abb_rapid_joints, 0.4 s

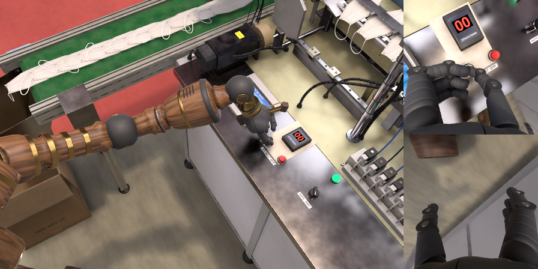R joints -33 6 69 1 -30 1, 96 -306 302, 10 -7 -99, 99 3 10, 126, tips 0 -75 145, 23 74 147, 0 74 147, -23 74 147. L joints 48 44 56 -139 85 -101, 681 642 878, 46 1 -89, 20 -98 9, 0, tips 0 0 145, 23 -11 108, 0 -11 109, -23 -11 108. Torso joints 631. Camera 643 19 1871, -14 50 -85, 97 26 -1
T_ROB_R: MoveAbsJ [-33.5,5.9,68.9,0.7,-29.7,1.3], vmax, fine, tool0;
T_ROB_R: g_MoveTo 126.1;
T_ROB_R: Set_thumb [0.0,-75.3,145.1];
T_ROB_R: Set_index [23.0,73.6,146.7];
T_ROB_R: Set_middle [0.0,73.6,146.7];
T_ROB_R: Set_ring [-23.0,73.6,146.7];
T_ROB_L: MoveAbsJ [47.6,44.4,56.0,-139.2,84.6,-100.5], vmax, fine, tool0;
T_ROB_L: g_MoveTo 0.0;
T_ROB_L: Set_thumb [0.0,0.4,145.2];
T_ROB_L: Set_index [23.0,-10.7,108.5];
T_ROB_L: Set_middle [0.0,-11.0,108.5];
T_ROB_L: Set_ring [-23.0,-10.8,108.5];
Set_torso [631.1];

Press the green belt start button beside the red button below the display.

T_ROB_R: MoveAbsJ [-33.5,5.8,69.0,0.5,-29.8,1.4], vmax, fine, tool0;
T_ROB_L: MoveAbsJ [46.9,44.2,55.3,-139.1,83.4,-100.9], vmax, fine, tool0;
T_ROB_L: g_MoveTo 0.5;
T_ROB_L: Set_thumb [0.0,0.3,145.0];
T_ROB_L: Set_index [23.0,-10.6,108.8];
T_ROB_L: Set_middle [0.0,-11.2,108.6];
T_ROB_L: Set_ring [-23.0,-10.7,108.8];
